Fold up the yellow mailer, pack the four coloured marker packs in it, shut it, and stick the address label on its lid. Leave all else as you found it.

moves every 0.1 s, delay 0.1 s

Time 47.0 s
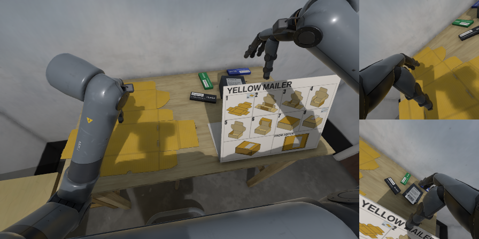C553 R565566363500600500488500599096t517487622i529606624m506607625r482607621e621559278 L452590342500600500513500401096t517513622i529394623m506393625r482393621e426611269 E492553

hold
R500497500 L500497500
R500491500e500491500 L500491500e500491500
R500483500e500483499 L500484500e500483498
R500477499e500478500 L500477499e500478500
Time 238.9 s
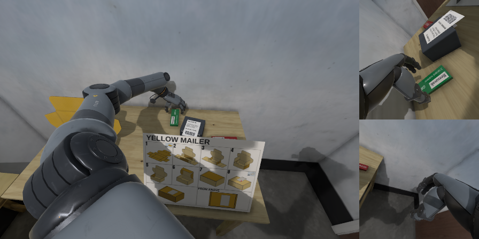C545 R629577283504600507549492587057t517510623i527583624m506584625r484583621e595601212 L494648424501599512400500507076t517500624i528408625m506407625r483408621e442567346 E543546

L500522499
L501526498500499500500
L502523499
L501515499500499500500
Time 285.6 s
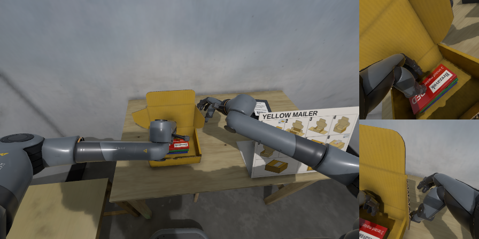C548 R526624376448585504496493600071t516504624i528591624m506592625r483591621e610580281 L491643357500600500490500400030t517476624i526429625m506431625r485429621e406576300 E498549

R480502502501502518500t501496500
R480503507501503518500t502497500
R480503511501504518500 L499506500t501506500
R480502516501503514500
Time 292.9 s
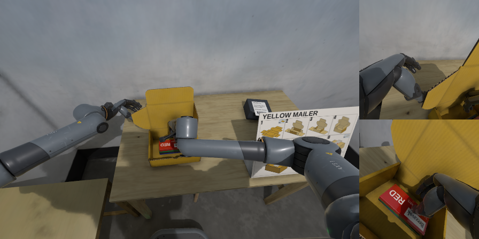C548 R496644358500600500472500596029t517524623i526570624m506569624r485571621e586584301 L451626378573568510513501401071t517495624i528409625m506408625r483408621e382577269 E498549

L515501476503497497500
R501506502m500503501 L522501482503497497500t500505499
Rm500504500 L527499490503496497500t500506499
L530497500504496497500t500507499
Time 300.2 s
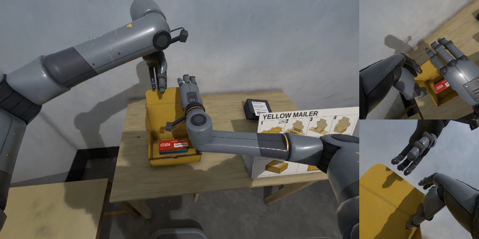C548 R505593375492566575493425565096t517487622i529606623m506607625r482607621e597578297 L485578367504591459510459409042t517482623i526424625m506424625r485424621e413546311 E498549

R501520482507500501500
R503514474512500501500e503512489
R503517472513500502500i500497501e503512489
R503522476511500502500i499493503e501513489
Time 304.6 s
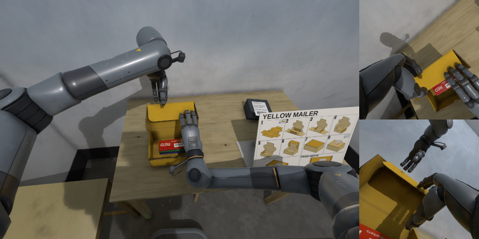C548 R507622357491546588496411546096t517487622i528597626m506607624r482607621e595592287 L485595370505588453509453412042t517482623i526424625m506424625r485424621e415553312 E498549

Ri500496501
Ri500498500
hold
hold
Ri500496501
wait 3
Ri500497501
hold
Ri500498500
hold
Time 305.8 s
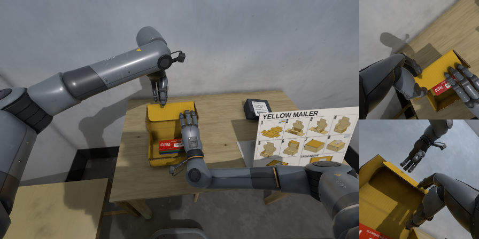C548 R507622357490546588496411546096t517487622i528598626m506607624r482607621e595592287 L485595370505588453509453412042t517482623i526424625m506424625r485424621e415553312 E498549

Ri500498500
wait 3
Ri500497501
Ri500496501
hold
hold
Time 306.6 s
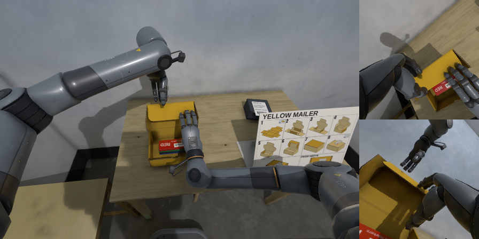C548 R507622357491546588496411546096t517487622i528598625m506607624r482607621e595592287 L485595370505588453509453412042t517482623i526424625m506424625r485424621e415553312 E498549

Ri500495501
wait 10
Ri500496501
hold
hold
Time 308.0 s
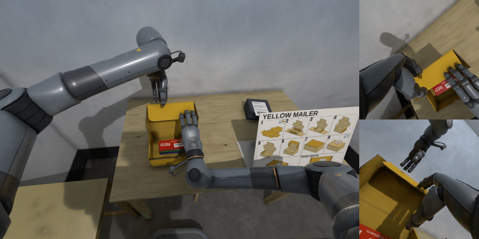C548 R507622357490546588496411546096t517487622i528597626m506607624r482607621e595592287 L485595370505588453509453412042t517482623i526424625m506424625r485424621e415553312 E498549

Ri500497500
Ri500498500
hold
hold
hold
Ri500497501
hold
hold
Ri500496501
hold
hold
Ri500497500
Ri500498500
hold
Ri500496501
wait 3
Ri500497501
hold
Ri500498500
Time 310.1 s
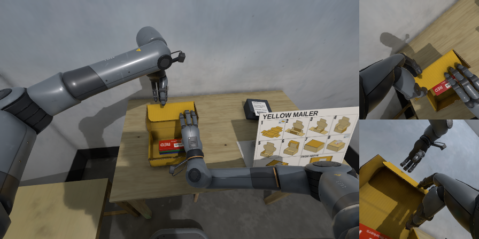C548 R507622357490546588496411546096t517487622i528597626m506607624r482607621e595592287 L485595370505588453509453412042t517482623i526424625m506424625r485424621e415553312 E498549

hold
hold
Ri500497501
Ri500496501
hold
Ri500497500
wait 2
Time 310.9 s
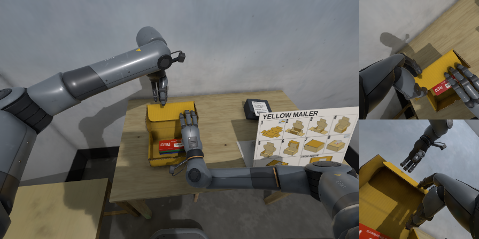C548 R507622357491546588496411546096t517487622i528598625m506607624r482607621e595592287 L485595370505588453509453412042t517482623i526424625m506424625r485424621e415553312 E498549

hold
Ri500497501
Rt500505502i499492503m500494501r500495500 L500501500
Ri499491503 L499511505497500500500
Rt500504501m500496500 L497524510493500499500e510505504
Ri499494501 L498529508
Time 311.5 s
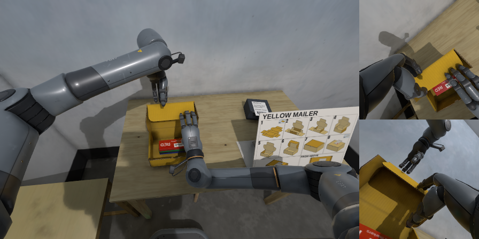C548 R507622357490546588496411546089t517492623i528593627m506602625r482602621e595592288 L484599372505586449509449414040t517482623i526425625m506427623r485424621e417554313 E498549

R501501501i500498500 L499528502
R508494488i500501500 L499523497m500488505
R519487473i501506499 L499517497499500500500m500479509
R526490469496497499500i501508498e532479484 Lm500493502
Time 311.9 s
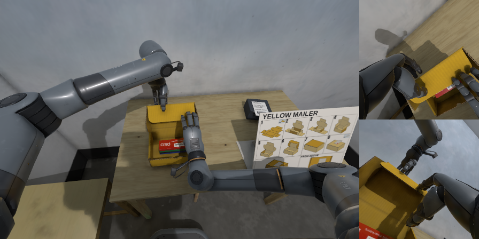C548 R511619351491547588496412547089t517492623i528593627m506602625r482602621e600590284 L484607372505585448509448415042t517482623i526424625m506424625r485424621e418557312 E498549

R529499473492493497500i501507498 Lm500500499
R525509484490491496500i501506498 L501499498m500503499
R519516495488489495500i501507498
R515519502487488494500
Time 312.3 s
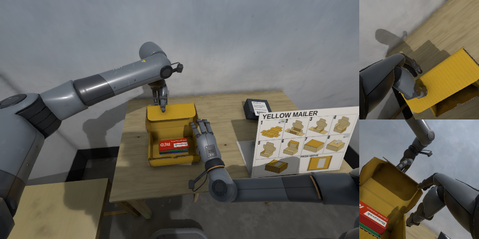C548 R520623343483560578484420558091t517492623i528596626m506602625r482602621e613578279 L484607372505586448509448415043t516483623i526424625m506424624r485424621e417557312 E498549

R515520504486488494500
R515519503486488495500 Lt500498500
R516519503486487495500
R515519503486487494500 Lt500497500
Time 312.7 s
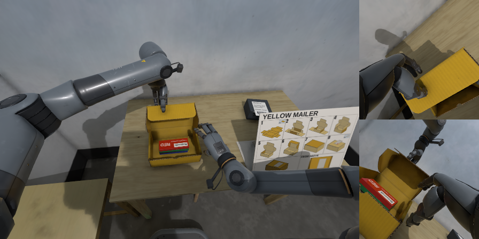C548 R526631344476574563469433567091t517492623i528598626m506602625r482602621e618568276 L484607372505585448509448415043t517484623i526424625m506424624r485424621e417557312 E498549

R514520504486488494500e505477501
R513520503486488495500
R513519503487488495500 Lt501497500
R510513502491492496500
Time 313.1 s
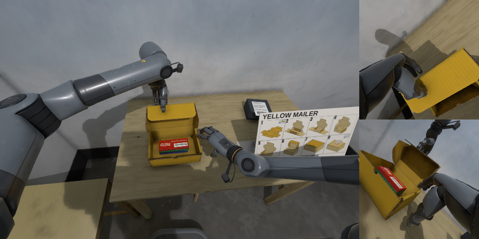C548 R533641344473588539449453572091t517492623i528598626m506602625r482602621e621557276 L484607372505585448509448415043t517483624i526424625m506424624r485424621e417557312 E498549

hold
hold
hold
Lt501497500
hold
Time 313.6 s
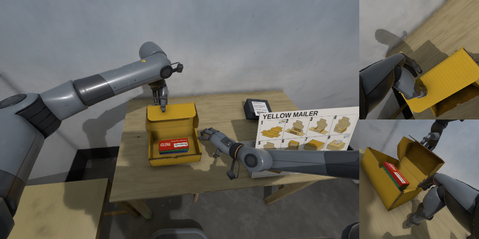C548 R534642344473590535446456572091t517492623i528598626m506602625r482602621e621557276 L484607372505585448509448415042t517483624i526424625m506424624r485424621e417557312 E498549

hold
R499500499
hold
hold
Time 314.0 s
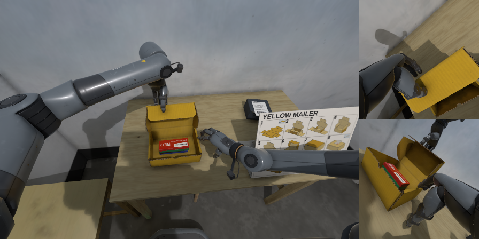C548 R533642344473590535446456572091t517492623i528598626m506602625r482602621e621557276 L484607372505585448509448415042t517482624i526424625m506424624r485424621e417557312 E498549

hold
R501505500 L501502490508499501500
R501510499499500499500 L502504479516499502500
R501510498 L503505473519500503500
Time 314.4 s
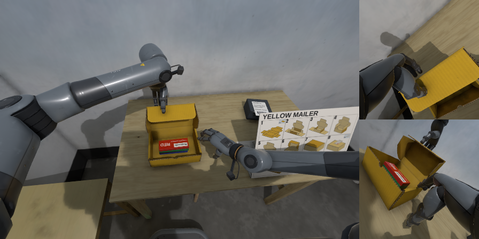C548 R534645344474590535446457572091t517492623i528598626m506602625r482602621e620558276 L484608368504591458510458410041t517482624i526424625m506424624r485424621e411558309 E498549

R500507499 L504505473519500503500
R501506500 L505508475519500502500
R501507500i500502499 L505510476519500502500
Ri500502499 L504512476519500502500t501500500i500501500
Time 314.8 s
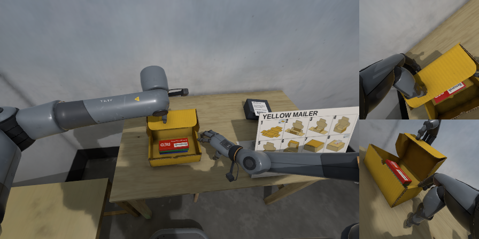C548 R534646344473590535446456572093t517492623i529601625m506602625r482602621e620559277 L485611359501599486511486402041t517481624i526424625m506424624r485424621e403561304 E498549

Ri500501499 L503513477519500502500
Ri500501499 L503514478519500502500
Ri500500498 L503516478518500502500t500501500e496514492
L503518480518500502500i500502500m500501501e500515494
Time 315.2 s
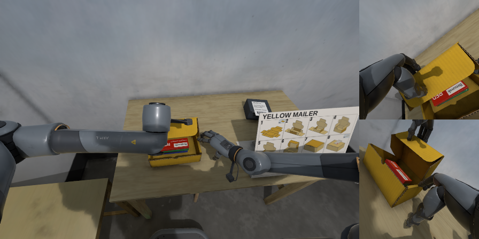C548 R534646344473589536446455572094t517492623i529602625m506602625r482602621e620559277 L486615351498599512511512401042t517482624i526423625m506423624r485424621e401566300 E498549

Ri500500498 L503519482519500502500e503518495
Ri500499500 L502521482519500502500
L502525481517500502500i500504500m500504500r500501499
Ri500499501 L503531481516501503500t500497500i500505500m500505499r500501499
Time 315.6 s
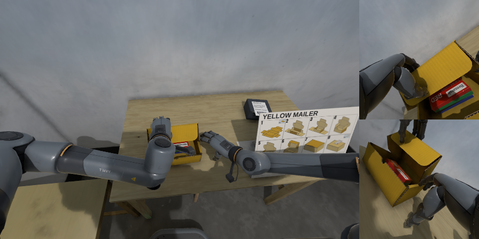C548 R534647344474590535446456572094t517492623i529602623m506602625r482602621e620560277 L487620345495589545511545411049t517482623i527417625m506417626r484418621e403575298 E498549

Ri500499501 L503536483515501503500t500490499i499510499m500508498r500501499
R501503502499500500500i500497502 L502533488517500502500t501480496i499515498m500510498r500503500e515523497
L501525492517500501500t502471492i499514497m500507498r500504500e515518498
L500516496511500501500t502483496i499509499m500504500r500503500
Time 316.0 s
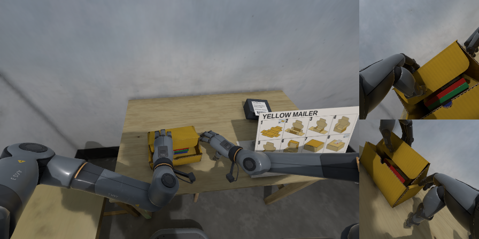C548 R534647344473590535446455571094t517492623i529604624m506602625r482602621e620559277 L488631339492577563508564423033t517474623i526425624m506425624r485421621e407582297 E498549

Ri500496502 Lt501494499i499508499m500505500r500502500
L500503501t500503501i500505499m500503500r500501500
Lt499505501i500503500m500502500
Ri500496501 Lt499505501i500501500m500500501
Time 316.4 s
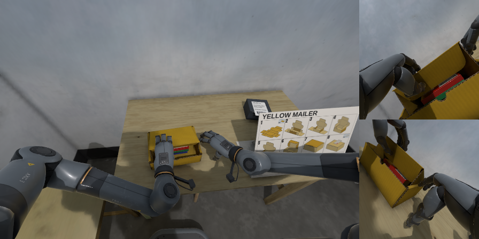C548 R534647344473589536446455571094t517492623i529602625m506602625r482602621e620559277 L488634339492573568508569428027t517471622i526428624m506428624r485424621e409586296 E498549

L499501502t500500501i500502500m500502500
Ri500496501 Lt500500501i500502500m500501500
Li500501500
Ri499495501 Lt500499500
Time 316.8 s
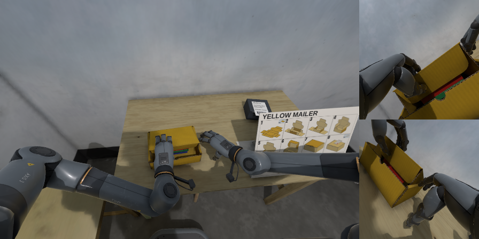C548 R534647344473589535446455572094t517492623i529603625m506602625r482602621e620560277 L488634338492573568508568427031t517475623i526428624m506428625r485424621e409586296 E498549

L501501500497497499500t500499500
L502500498494495499500t500500499i500499500m500499500
L502500495491496499500t500501500i500499500m500499500r500498500
L502499494489498498500t501501500i500499500m500499500r500497500
